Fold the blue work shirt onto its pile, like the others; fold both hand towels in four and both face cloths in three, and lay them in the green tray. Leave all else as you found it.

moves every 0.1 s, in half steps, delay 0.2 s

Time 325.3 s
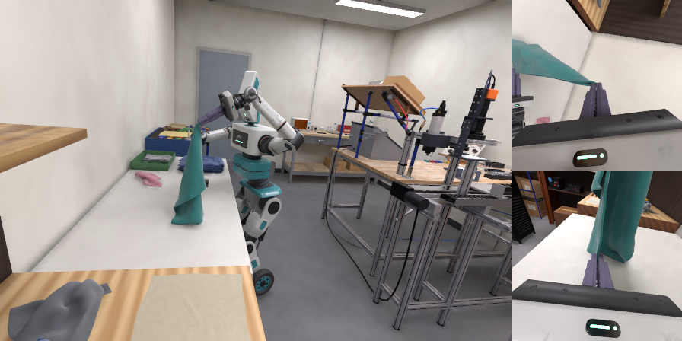C517 R436643555520541411403496477003e409593688 L440540532423552464471420447003e551553557

R481468578512502518500 L502508512499502492500
R481468576512502516500 L500510512497502492500
R479468576514502516500 L500512512497502490500
R477468577516502518500e472442551 L502512514499502490500
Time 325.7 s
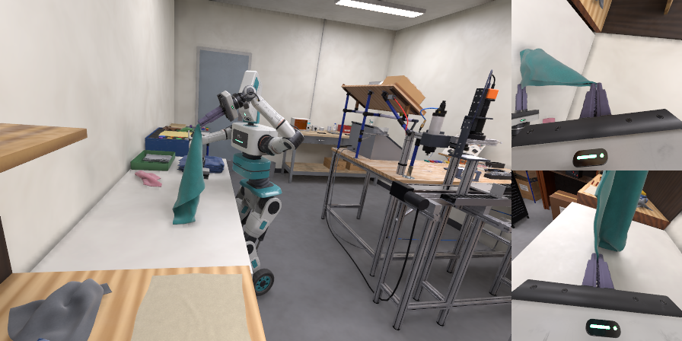C517 R431636572512550414403485479003e400592703 L441542535425556465466422448003e550551557

R477466575516502516500e477434547 L502514514499502492500
R477464573516504516500e484438542 L500514514497502492500
R473464573516504518500e487438545 L500514514497502490500e496494501
R472460571516502518500e491434545 L502516516497504490500
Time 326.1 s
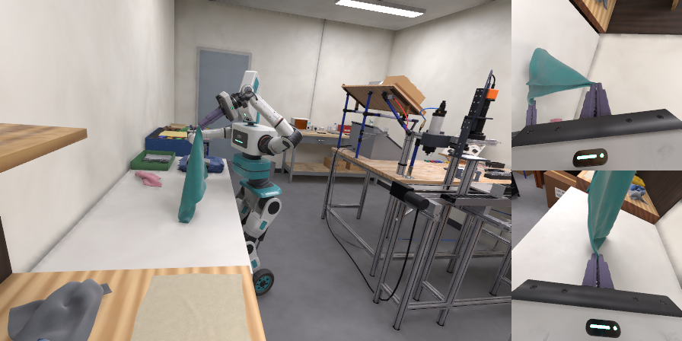C517 R425628588502559419406475479003e395581714 L441545538429561465460424450003e548550558

R470458570516502516500 L501516518497504492500
R468456568517504519500 L501516518499502490500
R468456566517504519500 L499518518499502490500
R466452566520502517500 L499520518500504488500
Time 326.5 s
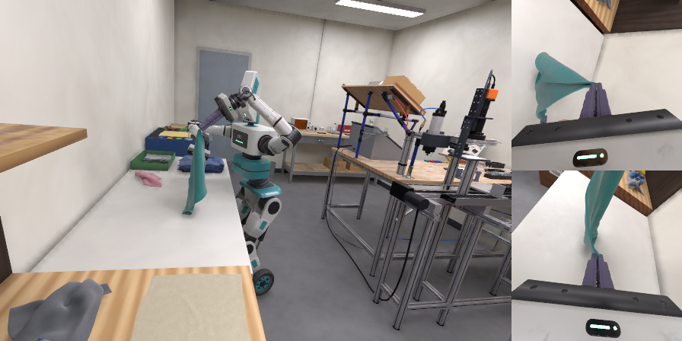C517 R418619604491567426409464478003e394568724 L441548542433565465453426452003e547549558

R464450564522502515500 L501522518500504488500
R465448560522502513500e514440528 L499522518500504488500
R465446558522502513500e517442525 L497524520500504488500
R461444557522502515500 L497524520502504488500
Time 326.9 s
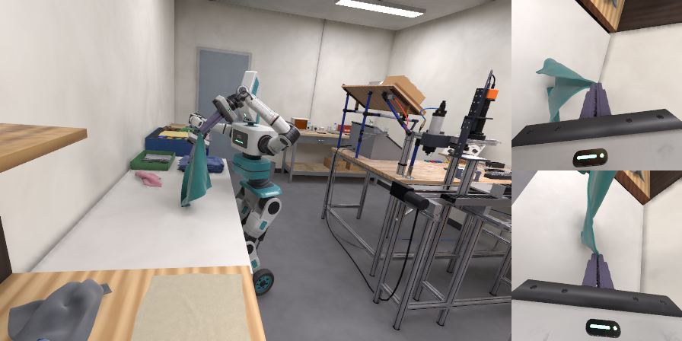C517 R410608618480575436414455474003e396556732 L441553546438571467446430453003e544547558

R462442553522502515500 L497526520502504488500
R460440551520502513500 L495526520500504486500
R459438549520502513500 L495528520500504488500
R457438546520502515500 L495528521502504488500
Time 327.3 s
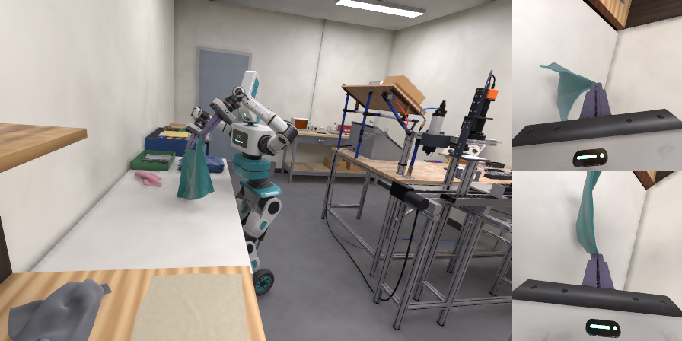C517 R401595631471581449419451468003e399547737 L440558550444577469438436455003e541546558

R457436542520502515500 L495528521502504488500
R456436540520502515500 L493528519502502488500
R454434538520502515500 L493530519500502488500
R459442530516502512500e523462497 L495526518499504490500e489490504
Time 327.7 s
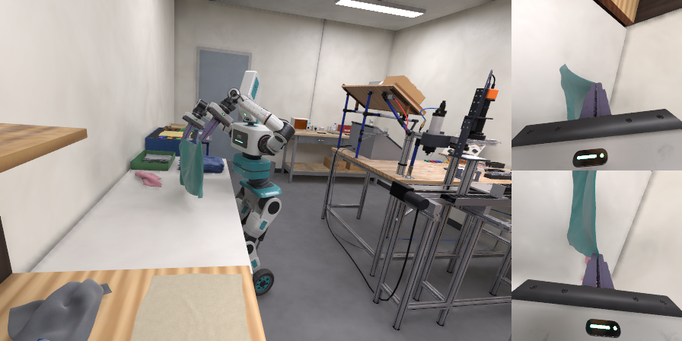C517 R392581641462584462424448461003e403540738 L439565555450582471431442456003e537544558

R473458522511502508500e522466499 L496518514501504494500
R484476512507502507500 L499510508501502496500
R493490503 L500506502500500498500
hold
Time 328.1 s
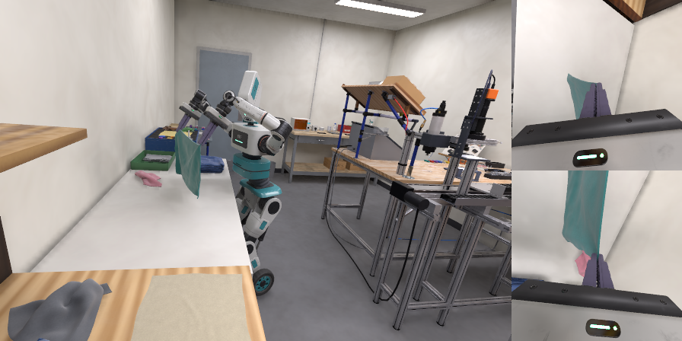C517 R384570647455585471428447456003e407534738 L438570558455585472427447457003e535543559

hold
hold
B500500499
B498500492
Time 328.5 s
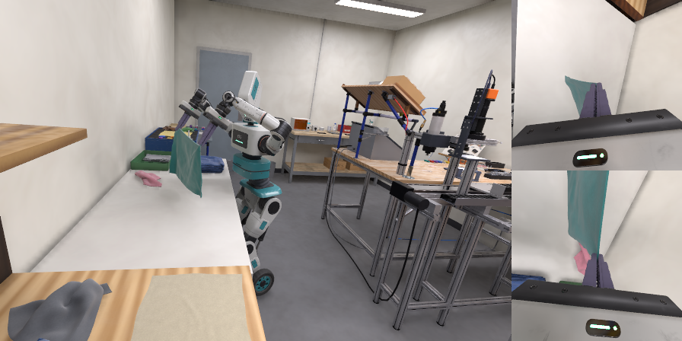C517 R384570647454584472428446456003e407533737 L438570558455585472427447457003e535543559

B495500478
R499500504 L500498502 B491500462
L497498504 B488501448
R499500504 B486501438
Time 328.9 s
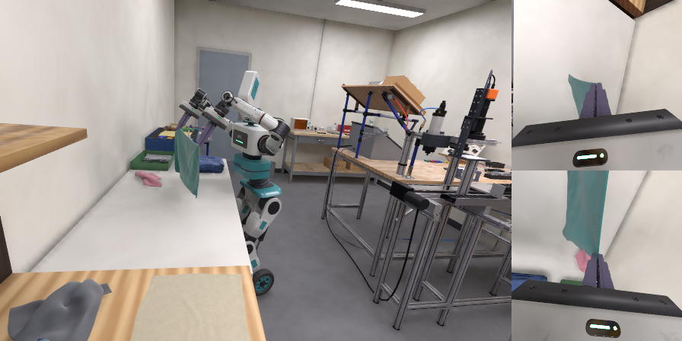C517 R383570653453584475426446459003e412533745 L433570562454585474425447461003e528543559

B485501434
B485501434
B486501439
L500500500 B488500449
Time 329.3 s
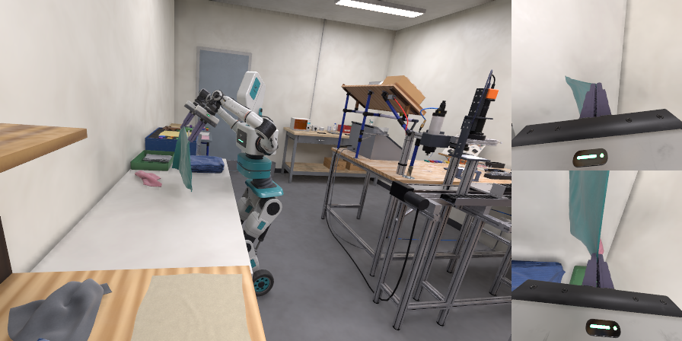C517 R385570682449584484420446474003e432534767 L416570583450585483418447476003e508543561

B492500462
L500500498 B495500478
hold
R501500496 L503500494
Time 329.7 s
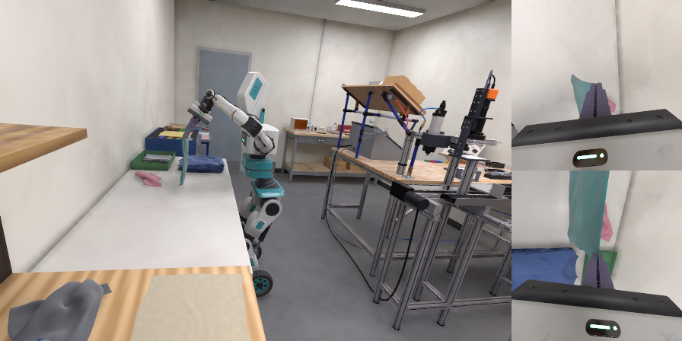C517 R390570703447584491417446486003e446534778 L407570600448585490416447488002e496543565

hold
L500500500
hold
hold
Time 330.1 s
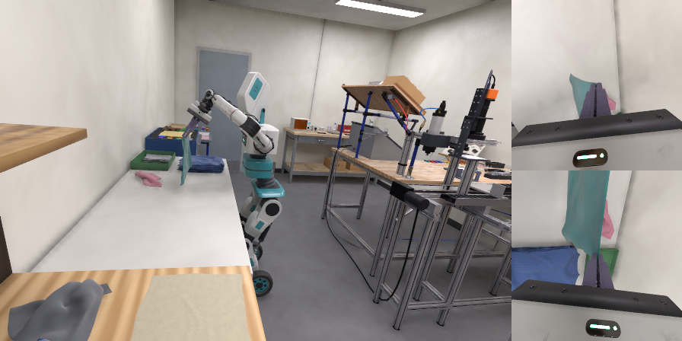C517 R390570702447584491417446486003e445533778 L407570600448585491416447488002e497543564

hold
hold
hold
hold
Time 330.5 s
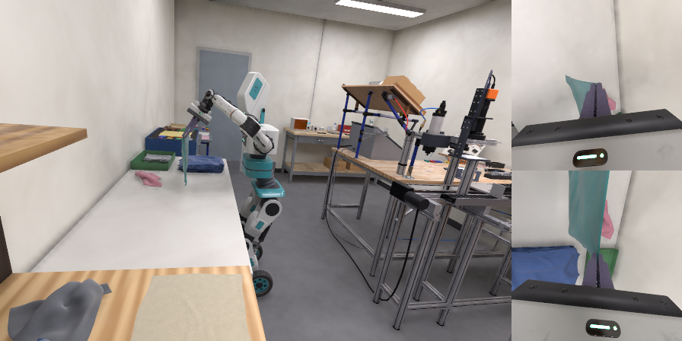C517 R390570702447584491417446486003e445533778 L407570600448585491416447488002e497543565

hold
hold
hold
hold
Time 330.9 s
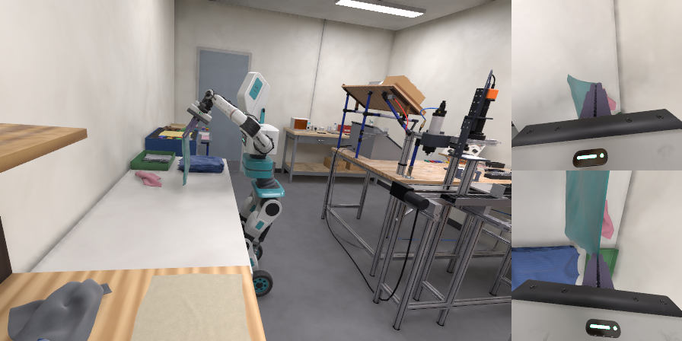C517 R390570703447584491417446486003e445533778 L407570600448585491416447488002e497543565

hold
hold
hold
hold
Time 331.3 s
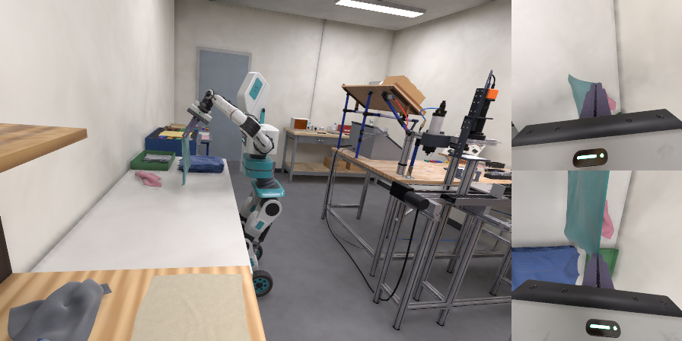C517 R390570703447584491417446486003e445533778 L407570600448585491416447488002e497543565

hold
hold
hold
hold
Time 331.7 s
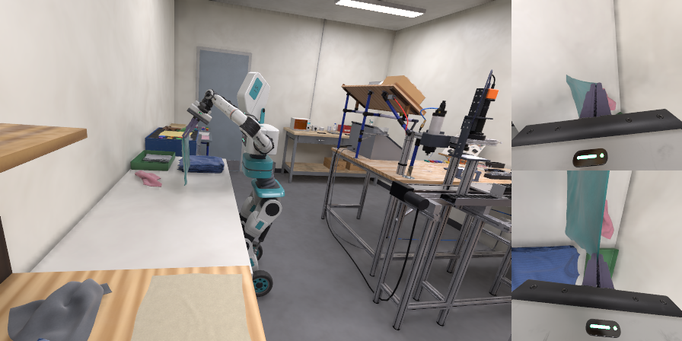C517 R390570703447584491417446486003e445533778 L407570600448585491416447488002e497543565

hold
hold
hold
hold
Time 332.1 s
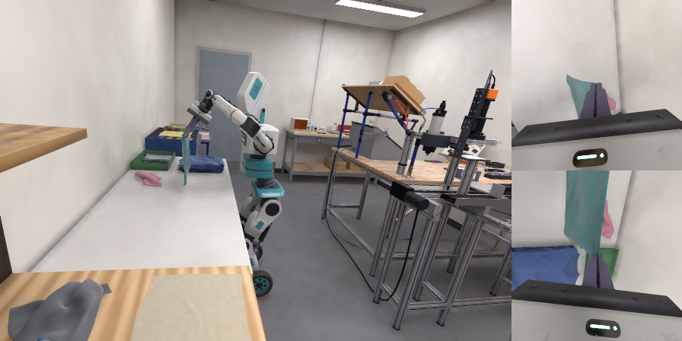C517 R390570703447584491417446486003e445533778 L407570600448585491416447488002e497543565

hold
hold
hold
hold
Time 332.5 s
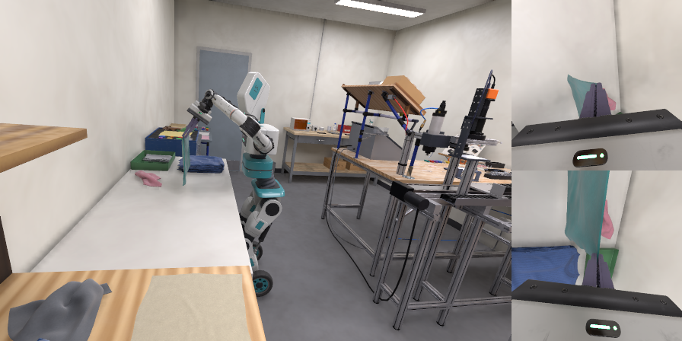C517 R390570703447584491417446486003e445533778 L407570600448585491416447488002e497543565

hold
hold
hold
hold
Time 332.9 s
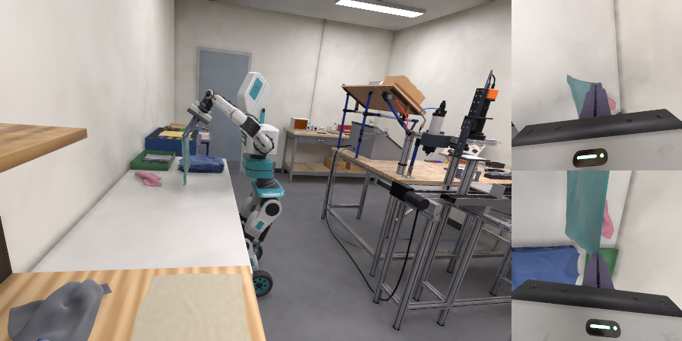C517 R390570703447584491417446486003e445533778 L407570600448585491416447488002e497543565

hold
hold
hold
hold
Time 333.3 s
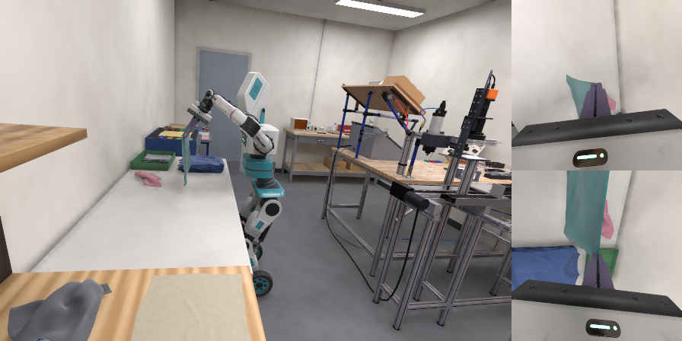C517 R390570703447584491417446486003e445533778 L407570600448585491416447488002e497543565

hold
hold
hold
hold
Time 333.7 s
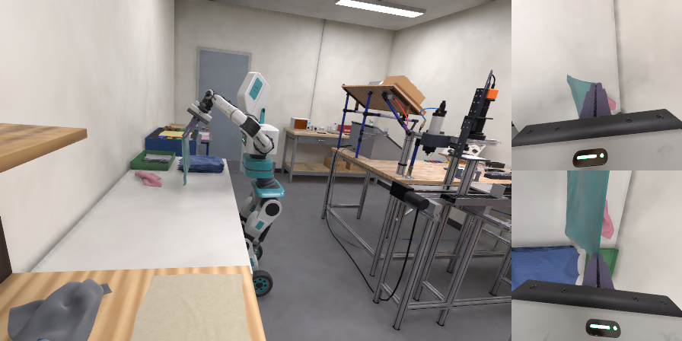C517 R390570703447584491417446486003e445533778 L407570600448585491416447488002e497543565

R482500495 L484500496
R463502491500500502500 L467504489500500502500
R448510484 L452512485
R440516483499498504500 L444518482497498504500
R438522485497498506500 L442524483497498506500
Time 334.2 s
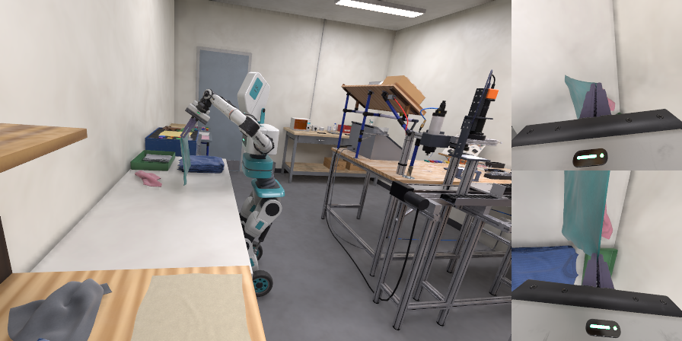C517 R385570701446584491417446486003e443535775 L402571599448585491416447488002e494544566

R439528487 L443530486
R443536488 L445536488499498504500e477508509
R451542491500500502500 L451544491e479508507
R472552498500500500500 L473554494500500498500e486516500
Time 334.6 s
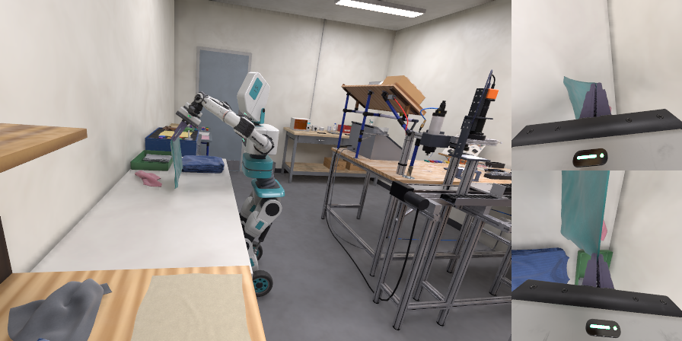C517 R371576698445583490418444485003e438539770 L389577595446584489417445487002e487545568

R496560501501500496500 L494562497501502494500e495520493
R518562503501500492500 L518564503501500492500
R532560505502500488500 L534560505501500490500
R541560508502500486500 L544558506502500488500
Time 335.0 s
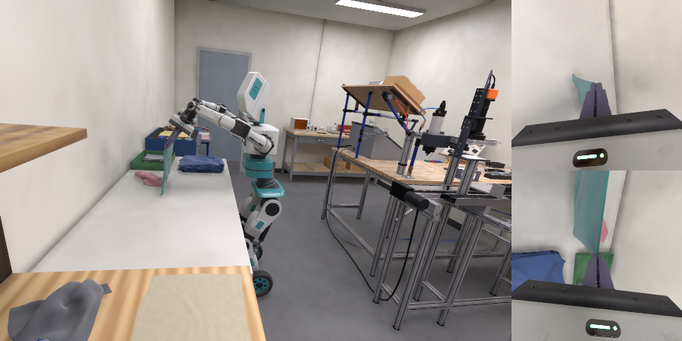C517 R367588697447584490417446485003e436544770 L385589594448585490416447487002e486549567

R547556509502500486500 L546556507502500486500
R549554509502500488500 L547552509502500486500
R551552509502500488500e502508514 L551550509502500486500
R553550510502500486500 L551550507502500486500
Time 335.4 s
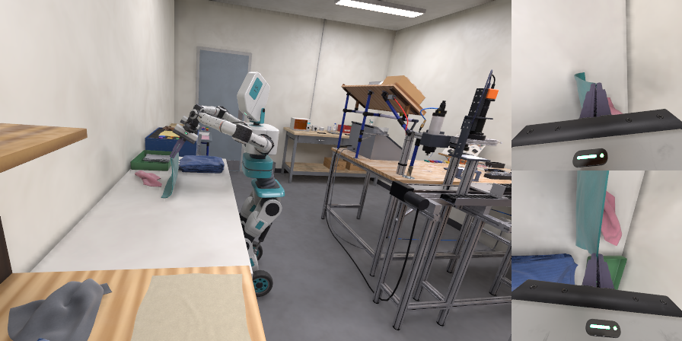C517 R376601698455589492413454484003e435548774 L394602596455589491412455486002e489554563

R551548509502500486500 L551548507502500486500e518510488
R551550509502500486500 L553548510502500486500e518506490
R553548510502502486500 L553546510502500488500
R553546510502500486500 L553546508502500488500
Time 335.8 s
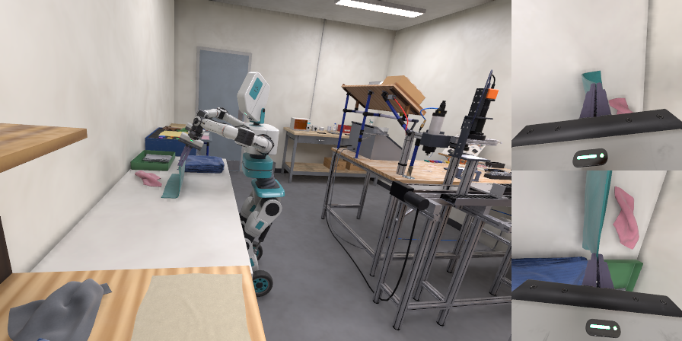C517 R387613700463593493409462483003e435550777 L405613598464593492408463485002e493556561

R553546508502500488500 L555546508502500486500
R555546508502500488500 L555546508502500486500
R557544510502500486500 L555544508502500488500
R557542510502500486500 L555542508502500488500
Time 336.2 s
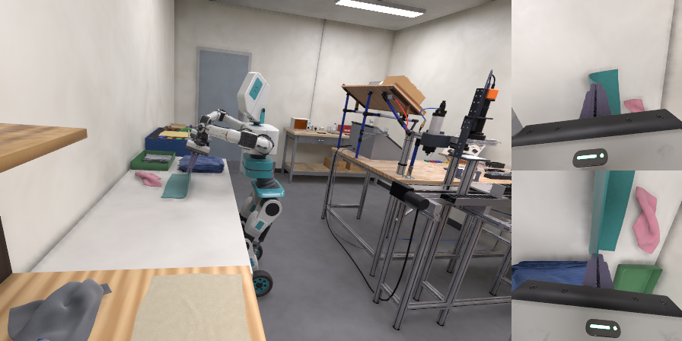C517 R399623702471596494406470483003e435554780 L417624600473596494405472485002e497560558

R555542508504500488500e499508506 L557542508502500488500
R555542510503500490500e499508504 L557542508502500488500
R555542510501500490500e499512506 L557542508502500488500
R557542510502500488500 L557542510501500490500
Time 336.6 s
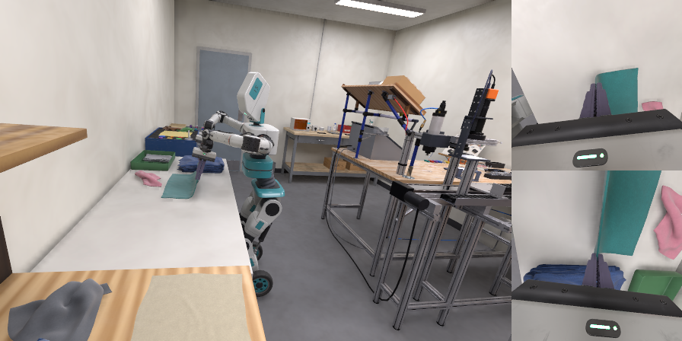C517 R412633705479598496404479483003e435557781 L430633602481598495403480485002e501564556

R557542510502500488500 L557542508501500490500
R557540508501500490500 L557542508501500490500
R557538510501500490500 L559540509501500490500
R559536511501500490500 L559538509501500490500
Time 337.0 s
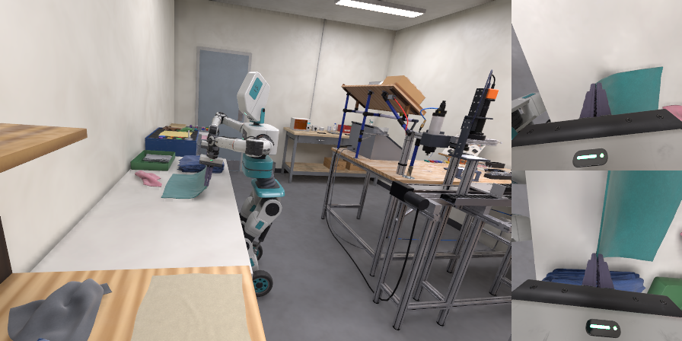C517 R424642707487599497402487483003e434560782 L443643604488599496402487484002e506568554

R559536511501500490500 L559538511502500488500
R559536511501500490500 L559536511502500488500
R559534511501500490500e495514495 L557532508501500490500e520508499
R547526507501500492500 L547526507501500492500
